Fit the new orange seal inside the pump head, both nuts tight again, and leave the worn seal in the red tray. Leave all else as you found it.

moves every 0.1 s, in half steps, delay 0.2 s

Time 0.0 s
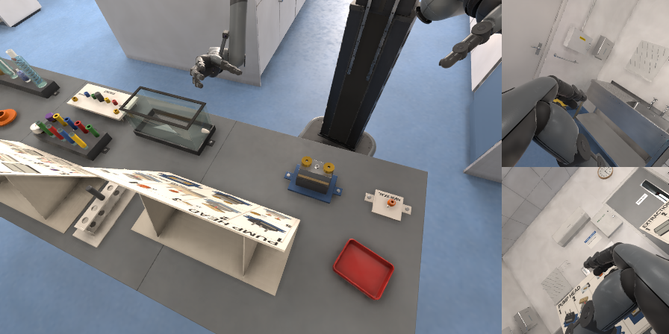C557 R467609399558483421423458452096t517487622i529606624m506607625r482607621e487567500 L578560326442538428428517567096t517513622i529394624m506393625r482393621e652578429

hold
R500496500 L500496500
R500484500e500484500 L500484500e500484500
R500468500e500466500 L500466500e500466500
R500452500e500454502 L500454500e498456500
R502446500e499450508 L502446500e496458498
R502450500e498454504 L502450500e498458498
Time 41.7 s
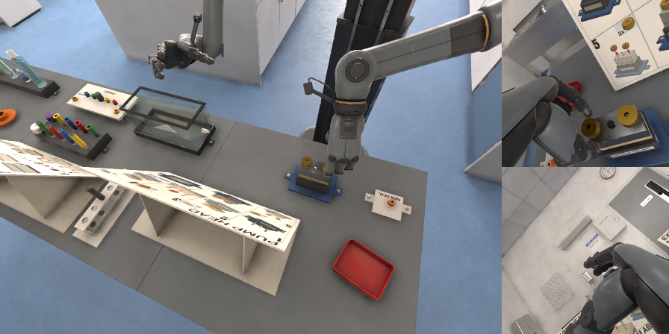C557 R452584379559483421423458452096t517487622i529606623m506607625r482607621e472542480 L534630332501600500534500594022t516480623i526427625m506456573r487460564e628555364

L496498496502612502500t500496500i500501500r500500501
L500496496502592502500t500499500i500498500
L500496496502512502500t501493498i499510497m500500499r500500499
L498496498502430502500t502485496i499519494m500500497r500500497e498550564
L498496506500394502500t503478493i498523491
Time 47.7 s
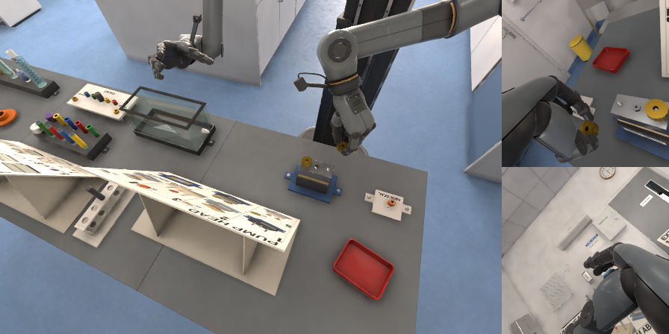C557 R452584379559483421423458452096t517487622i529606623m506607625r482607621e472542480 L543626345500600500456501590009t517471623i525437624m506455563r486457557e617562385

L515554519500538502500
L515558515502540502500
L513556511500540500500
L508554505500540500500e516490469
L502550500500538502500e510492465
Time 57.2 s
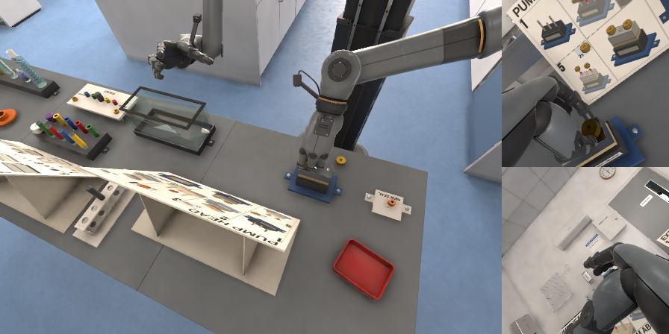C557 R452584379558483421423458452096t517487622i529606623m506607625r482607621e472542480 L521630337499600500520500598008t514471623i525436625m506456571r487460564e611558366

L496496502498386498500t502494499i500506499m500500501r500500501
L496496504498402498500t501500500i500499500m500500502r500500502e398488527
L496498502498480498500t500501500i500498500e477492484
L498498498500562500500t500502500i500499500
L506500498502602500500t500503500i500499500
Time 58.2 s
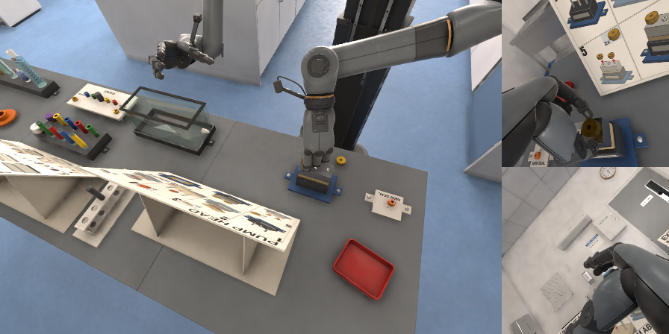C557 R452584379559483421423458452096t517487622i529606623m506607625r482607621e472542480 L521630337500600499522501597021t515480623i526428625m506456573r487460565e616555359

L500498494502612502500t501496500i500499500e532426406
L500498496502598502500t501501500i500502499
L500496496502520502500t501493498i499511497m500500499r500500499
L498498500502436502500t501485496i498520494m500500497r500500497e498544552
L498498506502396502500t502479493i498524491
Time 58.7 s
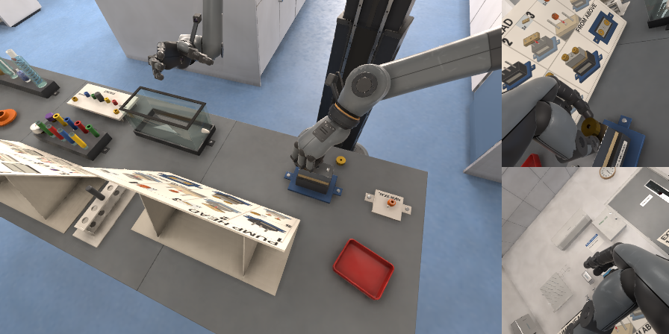C557 R452584379558483421423458452096t517487622i529606623m506607625r482607621e472542480 L521630337501600499590500543012t517472623i525432625m506456575r487460566e623541341

L498498506500386500500m500500497r500500497
L498498504498386500500t506479493m500500497r500500497e434560591
L498498504498386498500m500500497r500500497
L496498504498386498500m500500497r500500497e403534577
L496496502498384498500t506485495i499517494
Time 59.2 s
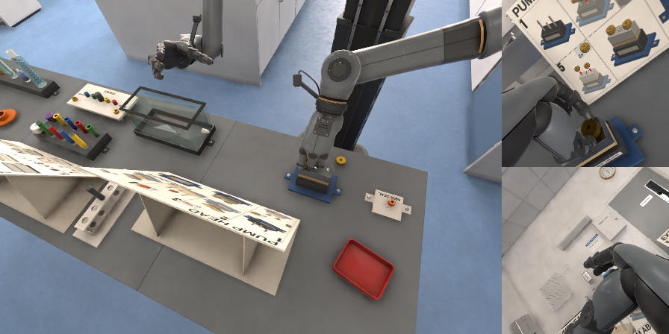C557 R452584379558483421423458452096t517487622i529606623m506607625r482607621e472542480 L521630337500600501530500595008t513470622i525436624m506456571r487460562e616556360

L494496502498386498500t502495499i500506499m500500501r500500501
L494496502500402498500t500499500i500499500e398488529
L496496500500478500500t500501500i500498500e477490486
L498498498500560500500i500499500
L506502498500602500500t500503500i500499500
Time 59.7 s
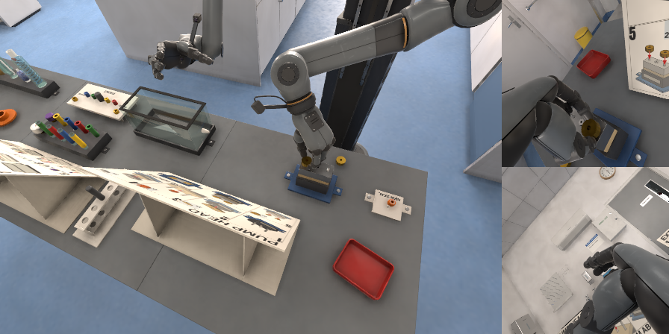C557 R452584379558483421423458452096t517487622i529606623m506607625r482607621e472542480 L521630337500600500436500577010t513471623i525434625m506456569r487460561e590559376

L506500500500612502500t501506500i501495500m500500501r500500501
L504500498500612502500t503510501i501493500m500500503r500500503
L500500496502612500500t504498501i500504500m500500505r500500505e587460420
L496500494502612502500i500505500
L496498494502612502500i499505500e554434410
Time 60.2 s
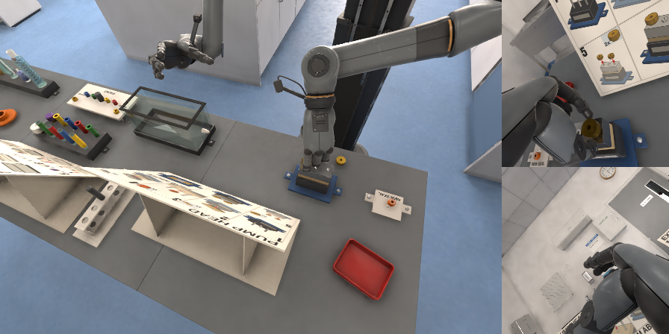C557 R452584379559483421423458452096t517487622i529606623m506607625r482607621e472542480 L521630337501600499522500598021t515480623i526428625m506456572r487460563e615555358

L498498496502612502500t500495500i500501500r500500501
L500496496502596502500t500499499i500503499
L498496496502520502500t501491498i499511497m500500498r500500499e503484482
L498498500502436502500t502483495i499520493m500500497r500500497
L498498504500396502500t502479493i498523491m500500497e482570583
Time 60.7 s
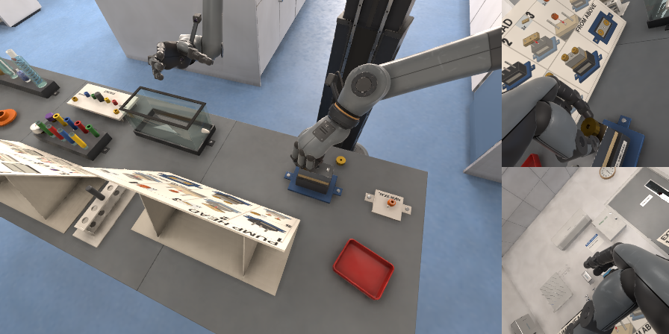C557 R452584379558483421423458452096t517487622i529606623m506607625r482607621e472542480 L521630337501600499590500544012t517472623i525432625m506456575r487460567e623541341

L498498504500386500500t504479493i498521492m500500497r500500497
L498498502498386500500i498522492m500500497r500500497e436560587
L498498502498386500500m500500497r500500497
L496498502498384498500t507480494m500500497r500500497
L496496502498384498500t506484495i499516494e390518570
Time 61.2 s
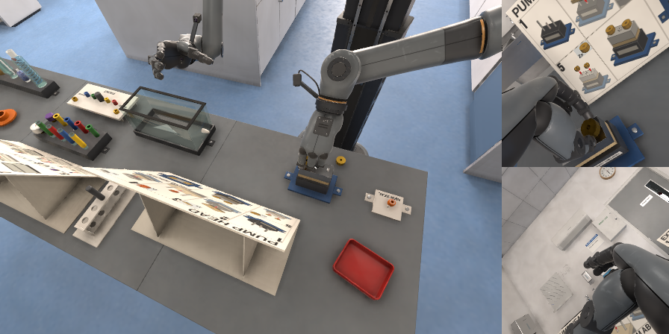C557 R452584379558483421423458452096t517487622i529606623m506607625r482607621e472542480 L521630337500600501530499595008t513469622i525435624m506456570r487460562e616555359

L496496502498386498500t502494499i500505499m500500501r500500501
L494498502498400498500t500500499i500499500m500500502e400490531
L496498500500478498500t500501500i500498500e477494488
L500498496500562500500i500499500
L506500498500602500500t500503500i500499499
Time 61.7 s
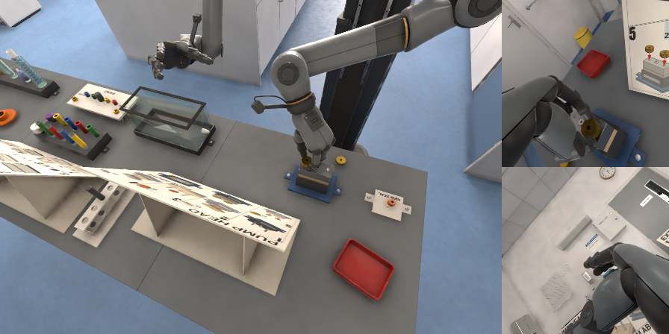C557 R452584379558483421423458452096t517487622i529606623m506607625r482607621e472542480 L521630338500600500436500576010t513471623i525434625m506456569r487460561e590559375

L506500500502610502500t501507500i501495500m500500501r500500501
L502500498502612502500t503511500i501493500m500500503r500500503
L498498496500612502500t504498501i500502501m500500505r500500505e585456422
L496498494500612502500t503495501i500506500
L497500492502612502500i499507500e552434412
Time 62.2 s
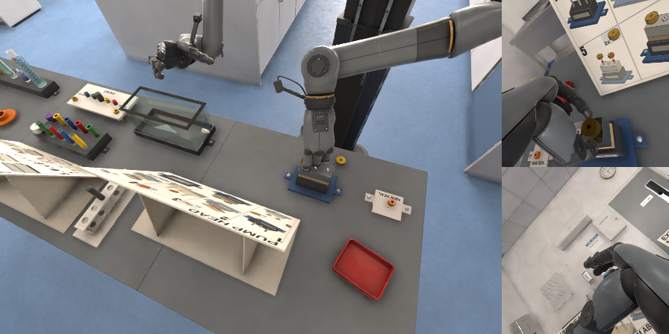C557 R452584379559483421423458452096t517487622i529606623m506607625r482607621e472542480 L521630338501600500512500599020t514479623i526428625m506456571r487460563e611557361

L498498494504612502500t500495500m500500501e530426410
L498496494504604502500t500495500i500500499
L498496496502564502500t500497499i500505499
L498496496502524502500t501491497i499513496m500500498r500500498
L496496498502504502500t501483494i498522493m500500497r500500497
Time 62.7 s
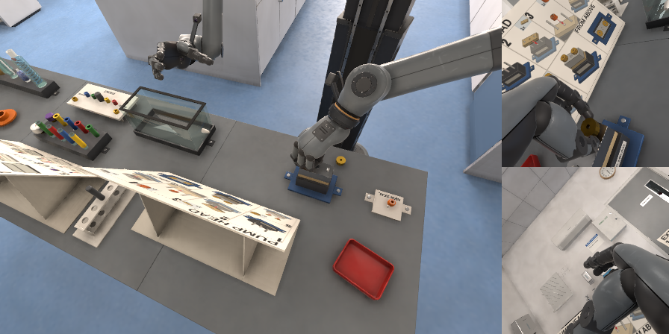C557 R452584378558483421423458452096t517487622i529606623m506607625r482607621e472542480 L521630337501600499593499536011t517472624i525431625m506456575r487460566e622538337

Lt502479493i498524491m500500497r500500497
L498498498500492502500m500500497r500500497
L500498498500454500500t504479493m500500497r500500497e506532534
L500496500500412500500m500500497r500500497
L500496500498390500500t505478493m500500497r500500497e484572585
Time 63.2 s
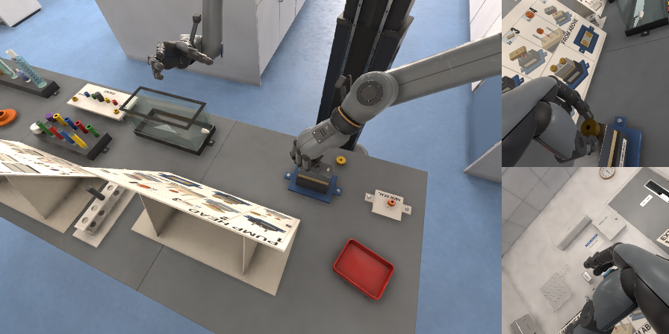C557 R452584379558483421423458452096t517487622i529606623m506607625r482607621e472542480 L521630337500600500594500533009t515471623i525435625m506456571r487460563e622538337

L498498502498386498500
L498498502498388498500t507478493m500500497r500499498
L498496504498388498500e421548582
L498498504498388498500m500500497r500499498
L496498504498388498500t506483495i499516495
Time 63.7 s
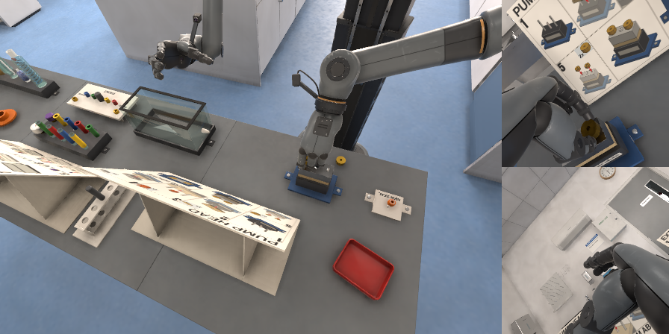C557 R452584379558483421423458452096t517487622i529606623m506607625r482607621e472542480 L521630337500600501519499598009t513471623i525436624m506456566r487459558e611557362

L494496502498388498500t502494499i500505499m500500501r500500501e388504560
L494496502498404498500t500501500i500499500
L496498500498480498500t500501500i500499500
L498500500500564498500t500502500i500499500
L504500500502604500500t500503500i500499500e600502445
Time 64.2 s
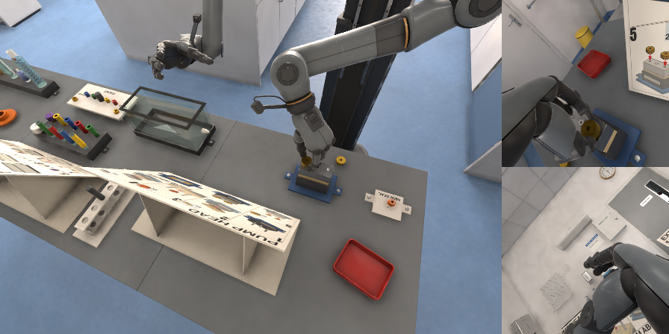C557 R452584379558483421423458452096t517487622i529606623m506607625r482607621e472542480 L520630337499600500433500575011t513472623i525433625m506456566r487458558e590559375

L506500500502612502500t501507500i501495500m500500502r500501501
L504500498502614502500t502509500i501492500m500500505r500501504e601472423
L500502498500614502500t504496500i500504500m500500509r500501508
L498502496502614502500t503494500i500505500m500500507e572444413
L498500498502614502500i500506500
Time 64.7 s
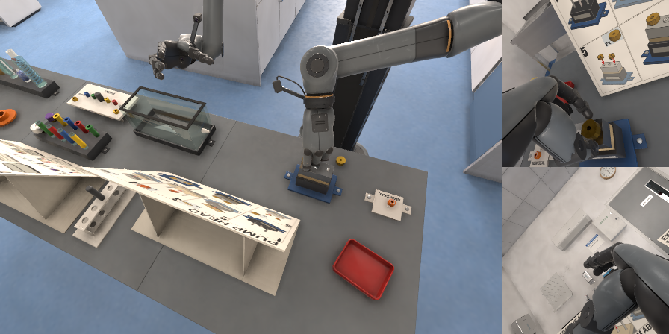C557 R452584379559483421423458452096t517487622i529606623m506607625r482607621e472542480 L521630337500600500511500599020t514479623i526429625m506456568r487459560e611557362

L498498496502614502500t500496500i499505500e530424408
L500498496502598502500t500497499i500503499
L500498496502520502500t501490497i499511496m500500497r500500498
L500498500502438502500t502481494i499520492r500500497e499544550
L500498506500396500500t502478493i498521492m500500497r500500497
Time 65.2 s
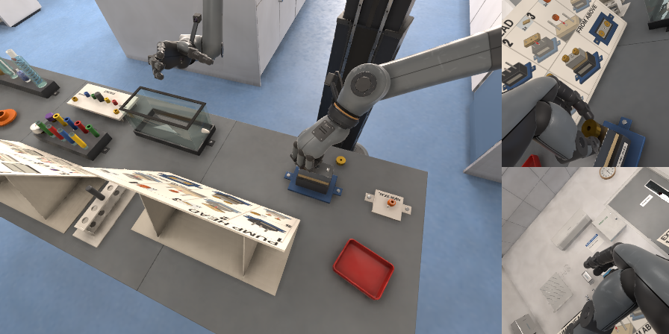C557 R452584379558483421423458452096t517487622i529606623m506607625r482607621e472542480 L521630337500600499590500544012t517473623i525434625m506456575r487460567e622541340

L498498506498386500500m500500497r500500497e458568589
L498498504498386500500t506479494i498521492m500500497r500500497
L498498504500388500500m500500497r500500497
L496498504500386498500t508480494m500500497r500500497e405536577
L494498504498386498500t506484496i499516495
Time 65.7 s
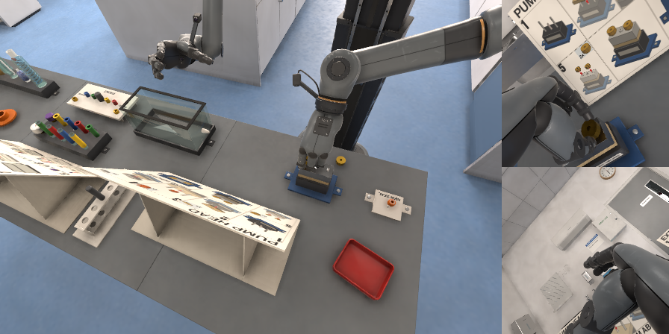C557 R452584379558483421423458452096t517487622i529606623m506607625r482607621e472542480 L521630337499600500529500596008t513471622i525436624m506456570r487460562e615555359

L494496502498388498500t502495499i500505499m500500501r500500501
L494496504500402498500t499500500i500499500m500500502r500500502e400488531
L494498502500478498500t500501500i500499500e475490486
L498500498500562500500t500502500i500499500
L504502498500604500500t500503500i500500499
